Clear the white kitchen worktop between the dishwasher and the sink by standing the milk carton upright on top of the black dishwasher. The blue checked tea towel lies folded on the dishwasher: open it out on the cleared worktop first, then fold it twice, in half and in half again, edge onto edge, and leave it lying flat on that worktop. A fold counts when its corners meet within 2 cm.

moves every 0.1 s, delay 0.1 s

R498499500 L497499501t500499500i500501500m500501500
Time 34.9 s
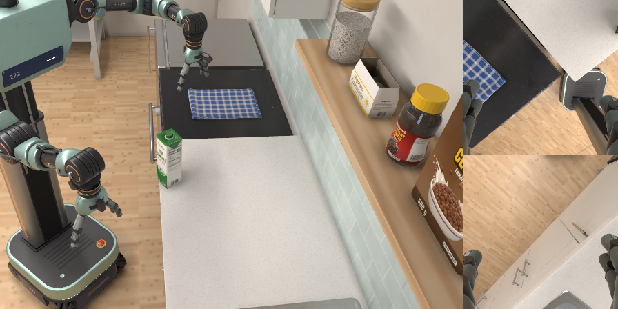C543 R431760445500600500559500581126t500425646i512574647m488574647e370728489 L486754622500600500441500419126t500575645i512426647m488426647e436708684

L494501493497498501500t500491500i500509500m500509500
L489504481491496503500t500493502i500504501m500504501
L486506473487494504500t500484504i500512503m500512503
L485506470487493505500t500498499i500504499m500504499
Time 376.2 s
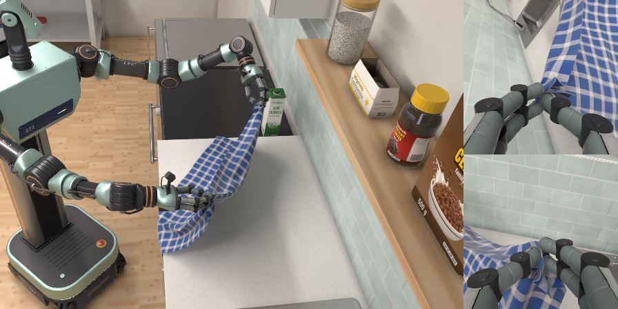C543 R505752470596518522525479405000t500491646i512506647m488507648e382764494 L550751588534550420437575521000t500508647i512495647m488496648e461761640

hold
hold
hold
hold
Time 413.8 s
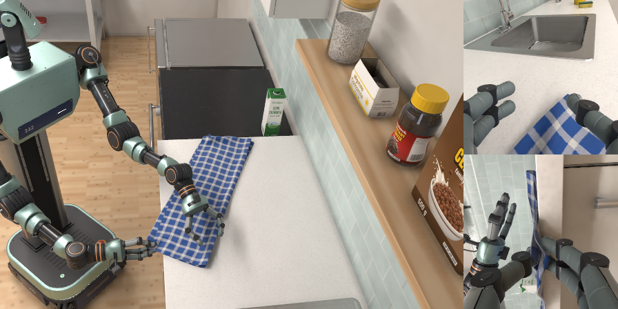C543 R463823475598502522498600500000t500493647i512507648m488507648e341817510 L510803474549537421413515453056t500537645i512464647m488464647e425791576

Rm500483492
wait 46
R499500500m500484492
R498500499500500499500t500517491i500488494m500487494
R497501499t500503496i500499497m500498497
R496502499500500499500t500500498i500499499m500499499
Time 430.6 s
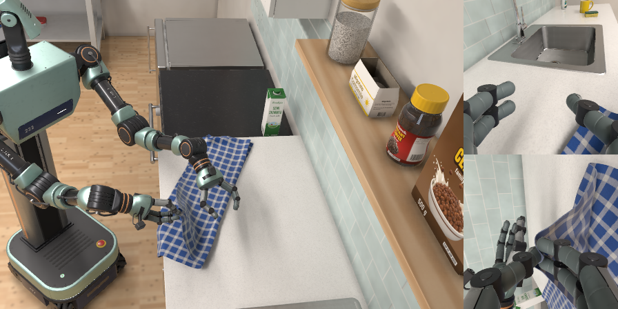C543 R482783479590541517460591493000t500494646i512504646m488504648e370797508 L521784487549537421413515453056t500537645i512464647m488464647e433788581

hold
hold
hold
hold
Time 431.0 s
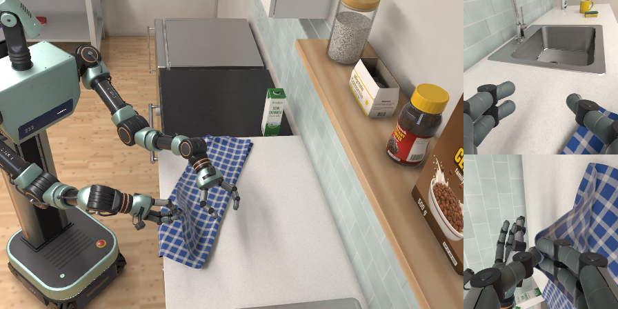C543 R482783479590541517460591493000t500494646i512504646m488504648e370797508 L521784487549537421413515453056t500537645i512464647m488464647e433788581

hold
hold
hold
R498496501
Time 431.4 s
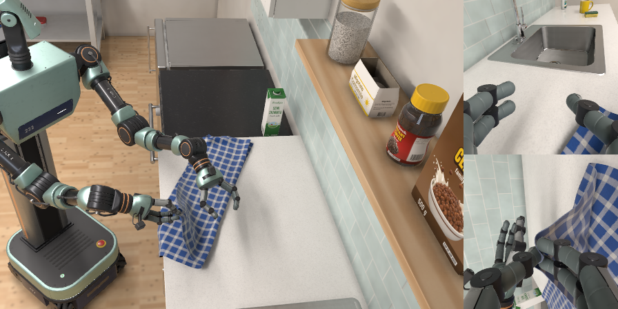C543 R482783479590541517460591493000t500494646i512504646m488504648e370797508 L521784487549537421413515453056t500537645i512464647m488464647e433788581

R498492503
R498488505
R498486505
R499487504
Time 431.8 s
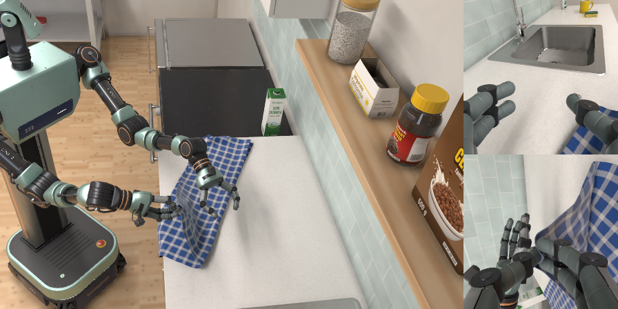C543 R481780480590541517460591493000t500494646i512504646m488504648e370796508 L521784487549537421413515453056t500537645i512464647m488464647e433788581

R499490503
hold
R498498501
hold
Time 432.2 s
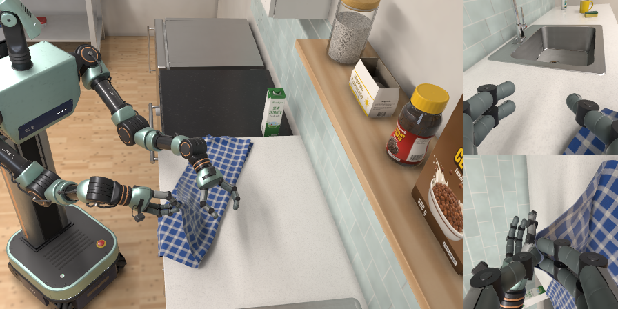C543 R481777481590541517460591493000t500494646i512504646m488504648e372795509 L521784487549537421413515453056t500537645i512464647m488464647e433788581

hold
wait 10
R497501500
R493505500500499499500
R488510500500499497500
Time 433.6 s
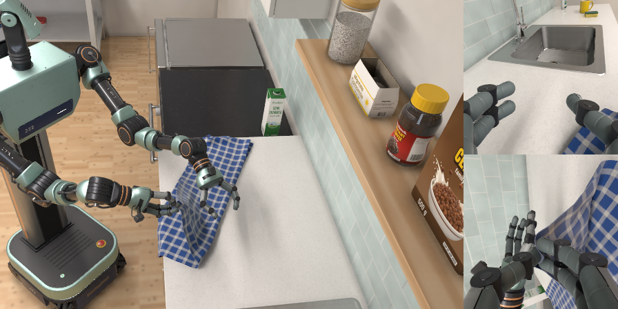C543 R480778481590540517460591493000t500494646i512504646m488504648e371795509 L521784487549537421413515453056t500537645i512464647m488464647e433788581

R485513499501499496500
R483516499501498496500
R482517499501498495500
R482519499501498495500
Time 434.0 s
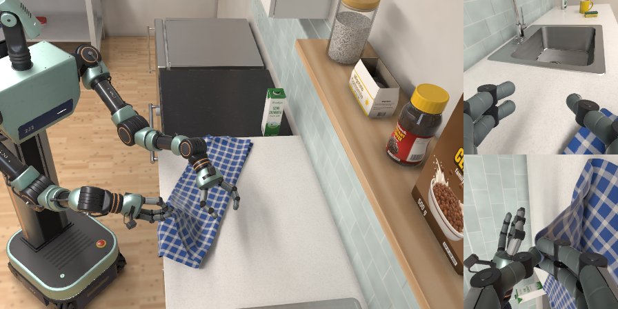C543 R474784481592535519466594493000t500494646i512504646m488504648e365802509 L521784487549537421413515453056t500537645i512464647m488464647e433788581

R484519499501498495500
R484521498501499495500
R485520498502499495500
R486522498502498494500
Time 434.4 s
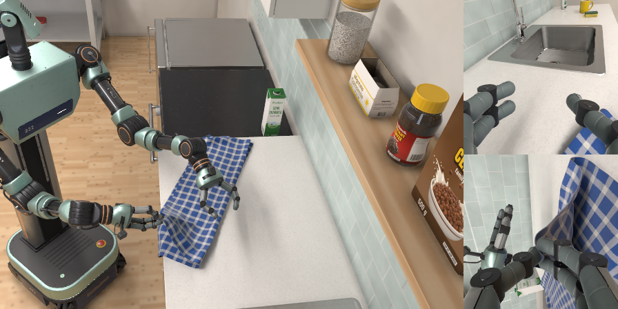C543 R467793480594528522473596494000t500494646i512504646m488504648e355810510 L521784487549537421413515453056t500537645i512464647m488464647e433788581

R486522497501498494500
R487521497501499495500
R488520498501499495500
R490519499501499495500
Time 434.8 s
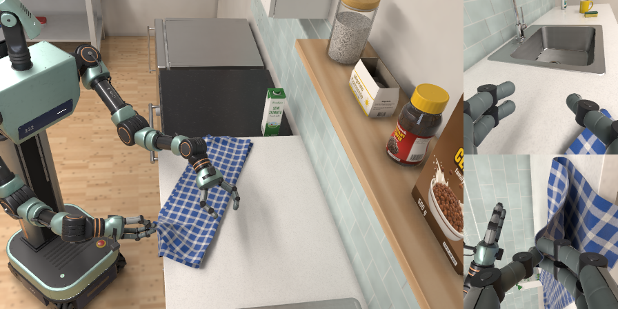C543 R462803479595519524481598495000t500494646i512504646m488504648e346815509 L521784487549537421413515453056t500537645i512464647m488464647e433788581

R491519498501500495500
R493519499502500496500
R493518499501500496500
R494516499501500496500
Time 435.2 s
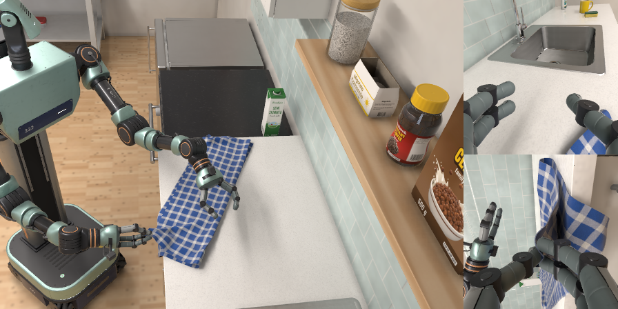C543 R458811478596512525488599497000t500494646i512504646m488504648e339818510 L521784487549537421413515453056t500537645i512464647m488464647e433788581

R495514499501500496500
R496510499
R497507500500500499500
R498503501500500499500
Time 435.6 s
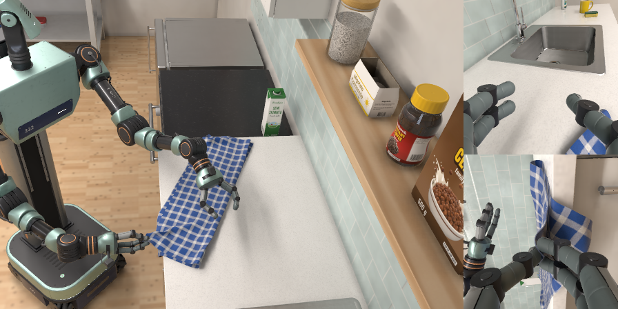C543 R457817477597508525492600498000t500494646i512504646m488504648e336819510 L521784487549537421413515453056t500537645i512464647m488464647e433788581

hold
hold
hold
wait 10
L495502500501502500500t500499500i500501500m500501500
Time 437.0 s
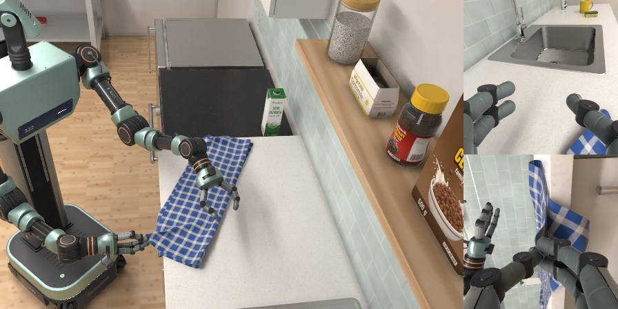C543 R456818477597507525493600498000t500494646i512504646m488504648e336819510 L521784487549537421413515453056t500537645i512464647m488464647e433788581

L490507498502505500500t500495499i500504499m500504499
L483512496503508499500t500497500i500503500m500503500
L477517495505511499500t500495500i500505500m500505500
L474520494506513499500t500496500i500504500m500504500
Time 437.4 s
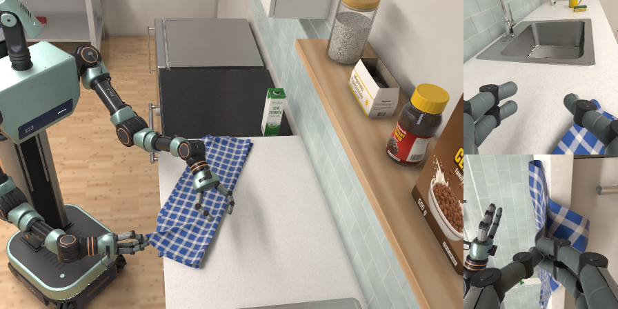C543 R456818477597507525493600498000t500494646i512504646m488504648e336819510 L515789486542540419409518462050t500534645i512467646m488467646e432789581

L472521493506514499500t500492500i500508500m500508500
L472520493506514499500t500496500i500505500m500504500
L472521493506514500500t500496500i500505500m500504500
L472522493506514500500t500496500i500505500m500504500
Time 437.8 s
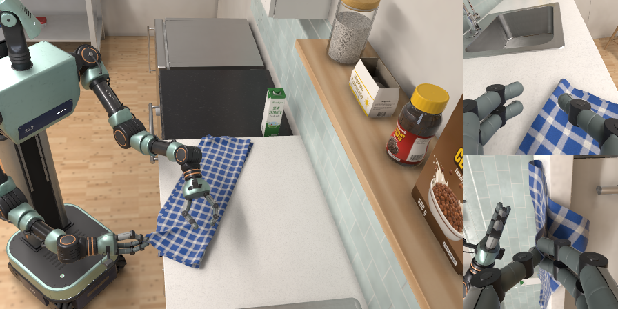C543 R456818477597507525493600498000t500494646i512504646m488504648e336819510 L503799482526548416404522483037t500527645i512473646m488473646e429792581

L474522493506512499500t500496500m500504500
L476521493505509499500t500496500i500504500m500504500
L479521494503506500500i500502500m500501500
L482520494t500493498i500506499m500505499
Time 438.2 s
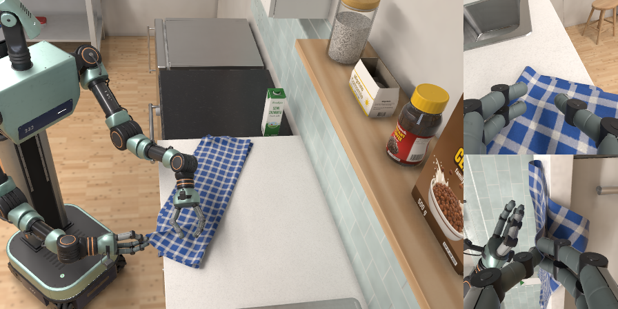C543 R456818477597507525493600498000t500494646i512504646m488504648e336819510 L492809479513554417403523501028t500523645i512478646m488477646e427793580

L486518495500501500500t500498500i500501500m500501500
L492513497t500493498i500506499m500506499
L495511499t500503502i500498501m500500501
L498506500t500503501
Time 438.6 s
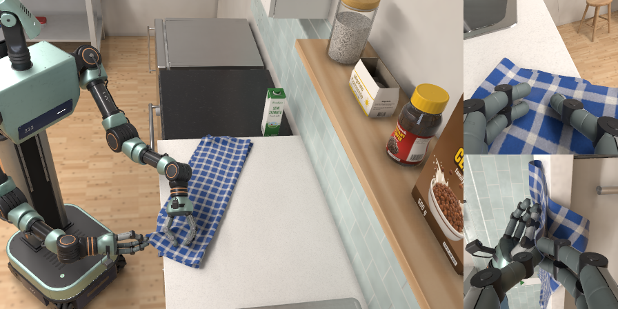C543 R456818477597507525493600498000t500494646i512504646m488504648e336819510 L487817477511555417403523502019t500518644i512482646m488481646e423796579

L499504501
hold
hold
R501499501 L501500502t500502501m500499500
R504499501 L503500502t500503501
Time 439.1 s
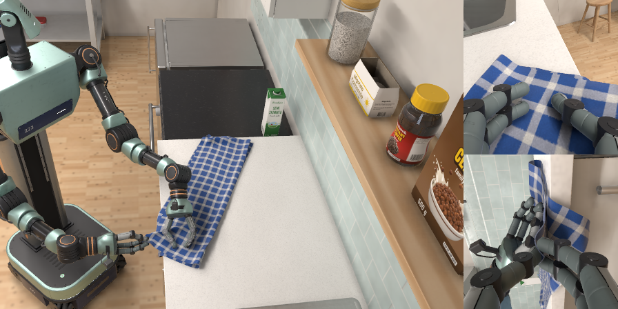C543 R456818477597507525493600498000t500494646i512504646m488504648e336819510 L487818476511554417403523502024t500520645i512479647m488480647e422797579

R507500502 L506500503
R509500503 L509501504
R510500503 L510501505t500501500
R510500502 L511501505
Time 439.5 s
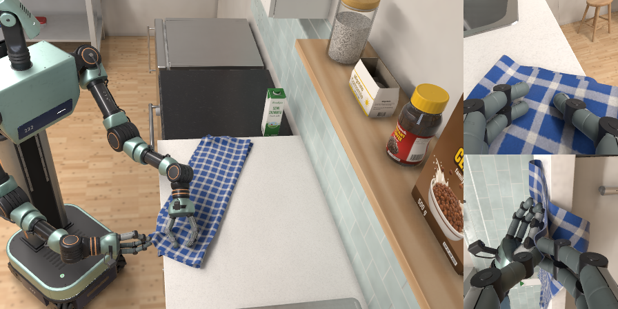C543 R459818478597507525493600498000t500495646i512504646m488504648e339818510 L489818477511554417403523502027t500523646i512479647m488479647e424795579

R510500502 L510501505
R510500503 L509501504
R507500502 L507501504t500499500
R504500501 L506501504
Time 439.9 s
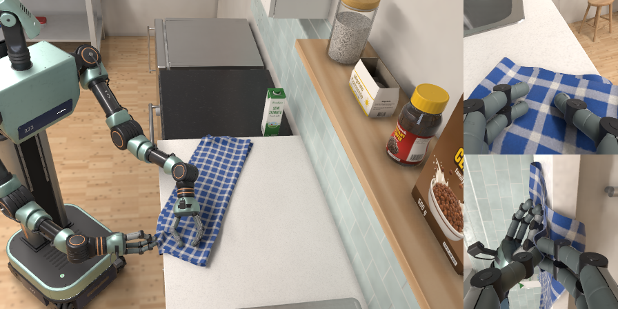C543 R464819478597507525493600498000t500495646i512504646m488504648e343817511 L493818478511554417403523502028t500524646i512479647m488479647e428793580

R502500501
Lt500498500
hold
hold
hold
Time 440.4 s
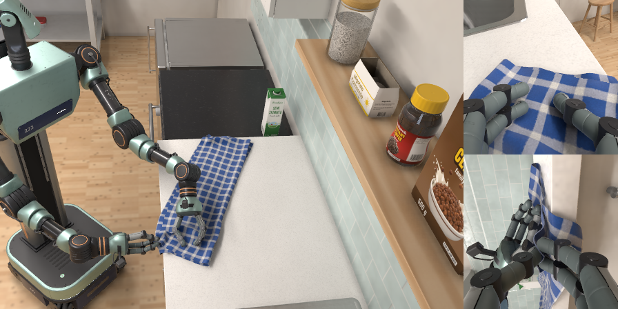C543 R465819479597507525493600498000t500495646i512504646m488504648e344816511 L495818479511554417403523502026t500522646i512479647m488479647e429792580

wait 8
R500496499t500519490i500487494
R500494497t500514493i500490495m500488494
R499495497500500499500t500500498i500502499m500501498
R497498499500500498500t500498500i500502500m500503499
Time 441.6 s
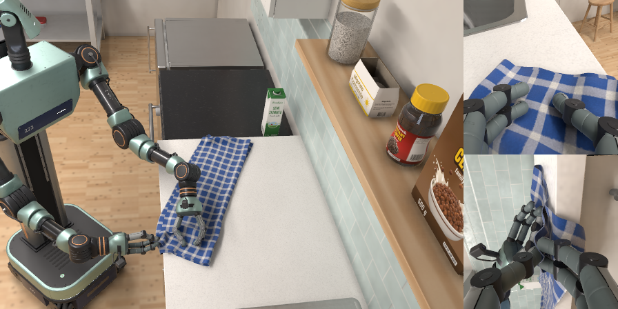C543 R465818478597507525493600498000t500494646i512505647m488504648e344816510 L495818479511554417403523502026t500522646i512479647m488479647e429792580

R493501499501500498500t500488500i500512500m500512499
R490502499501500498500t500493500i500506500m500506499
R488505499501500497500t500488500i500512500m500511500 Lt500500499
R487508499501500496500t500497500i500503500m500503500
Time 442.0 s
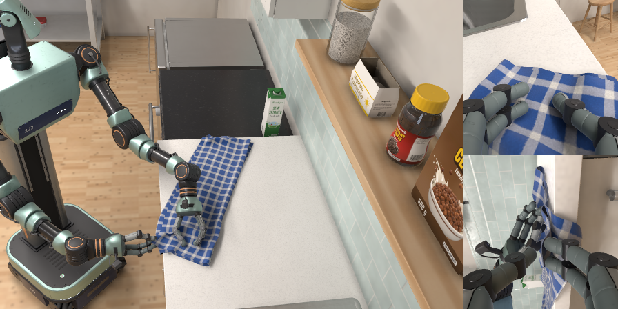C543 R462818477597504525497600499009t500486645i512513646m488513646e342817510 L495818479511554417403523502026t500522646i512479647m488479647e429792580

R488509499501500495500t500491500i500510500m500510500
R490510499501500495500t500497500i500504500m500504500 Lt500501500
R491513499501500495500t500491500i500509500m500509500
R493516500501500496500t500497500i500503500m500504500 Lt500501501
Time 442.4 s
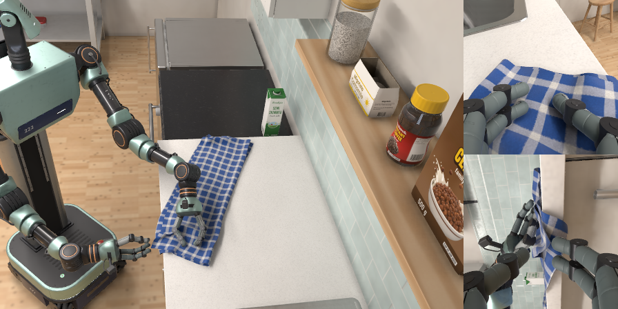C543 R457823476597496525504600501024t500479646i512520646m488520647e337819509 L495818479511554417403523502026t500522645i512479647m488479647e429792580

R494515500501500496500t500492500i500508500m500508500
R496511500501500495500t500497500i500504500m500504500
R497507500501500495500t500492500i500508500m500507500
R498504500501500496500t500497500i500503500m500503500
